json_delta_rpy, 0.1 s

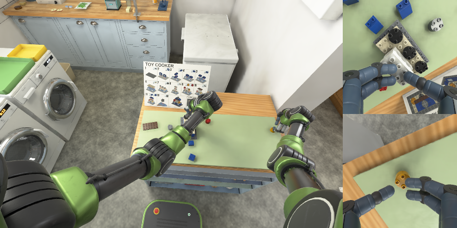R 634 -589 49, 0 0 -100, -96 28 0, 17, tips 0 -17 129, 12 17 130, -12 17 130. L 602 -75 116, -1 3 -100, 65 76 2, 10, tips 0 14 129, 12 -13 130, -12 -13 131. Base. Camera 107 3 884, 56 5 -83, 9 -100 0

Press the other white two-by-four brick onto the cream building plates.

{"left": {"position": {"x": -0.8, "y": -0.1, "z": -1.3}, "grip": 0.00}}
